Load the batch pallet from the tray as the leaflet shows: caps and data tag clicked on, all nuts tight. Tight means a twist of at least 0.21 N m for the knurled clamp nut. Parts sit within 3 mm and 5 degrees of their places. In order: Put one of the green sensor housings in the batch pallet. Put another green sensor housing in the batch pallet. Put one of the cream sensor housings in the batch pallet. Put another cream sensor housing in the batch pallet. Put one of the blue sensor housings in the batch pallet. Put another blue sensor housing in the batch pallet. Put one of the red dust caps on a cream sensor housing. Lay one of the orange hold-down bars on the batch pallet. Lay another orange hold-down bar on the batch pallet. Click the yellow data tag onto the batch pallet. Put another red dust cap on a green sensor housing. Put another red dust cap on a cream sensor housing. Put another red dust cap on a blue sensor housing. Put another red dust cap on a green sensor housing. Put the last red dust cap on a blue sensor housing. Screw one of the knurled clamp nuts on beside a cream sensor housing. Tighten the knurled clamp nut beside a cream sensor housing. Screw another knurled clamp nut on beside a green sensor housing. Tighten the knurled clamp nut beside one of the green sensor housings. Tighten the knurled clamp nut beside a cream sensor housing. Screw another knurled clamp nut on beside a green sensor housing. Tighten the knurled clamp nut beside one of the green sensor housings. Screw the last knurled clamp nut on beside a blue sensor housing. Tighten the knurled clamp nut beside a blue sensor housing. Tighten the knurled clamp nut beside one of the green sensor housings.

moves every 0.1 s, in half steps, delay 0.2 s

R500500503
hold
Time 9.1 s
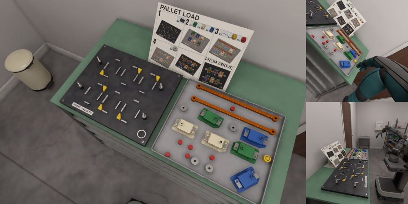C564 R548645211501600500544500590080t513490603i520589604m505589605e480639153

Ri501500500
Rm501500500
Ri502500500m502500500
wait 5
R502494501
R502482501e500482500
R502462501e500464500
R500446503e500448503
R500440503e502446504
R500442503e502448504
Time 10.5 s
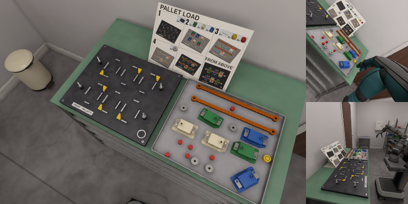C564 R548641210501600500544500590080t513490603i520589604m505589605e480635153

R500446503e502448501
R500448503e500448500
R500456503e500450497
R502470501e497460493
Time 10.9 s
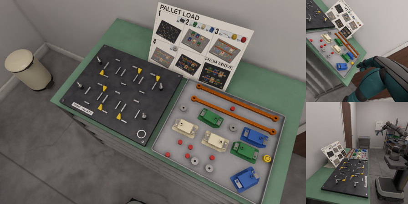C564 R548631210501600500544500590080t513490603i520589604m505589605e480625153

R502486501
hold
hold
hold
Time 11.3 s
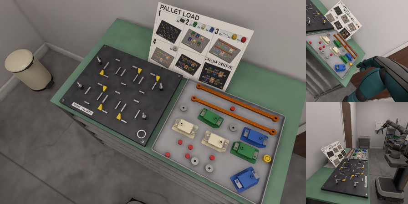C564 R548626210501600500544500590080t513490603i520589604m505589605e480620152

hold
B501501500
B504506500
B510514499
B518524498
